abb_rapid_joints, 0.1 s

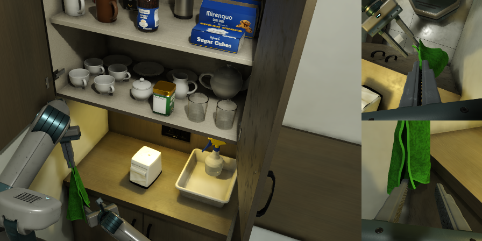R joints 46 17 -69 115 -159 55 33, 581 164 30, 52 72 -47, 81 -59 0, 50. L joints 137 -16 146 92 -136 -78 164, 591 254 242, -16 -25 -95, -43 89 -16, 3. Torso joints 726. Camera -364 -516 1313, 78 24 -57, 34 -94 7
T_ROB_R: MoveAbsJ [45.6,17.4,-68.8,115.2,-159.0,55.3,33.2], vmax, fine, tool0;
T_ROB_R: g_MoveTo 49.6;
T_ROB_L: MoveAbsJ [137.1,-15.8,145.6,91.9,-135.8,-78.2,164.1], vmax, fine, tool0;
T_ROB_L: g_MoveTo 2.9;
Set_torso [725.7];

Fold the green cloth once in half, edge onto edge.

T_ROB_R: MoveAbsJ [47.0,16.2,-68.5,114.8,-158.0,56.4,33.4], vmax, fine, tool0;
T_ROB_L: g_MoveTo 3.9;
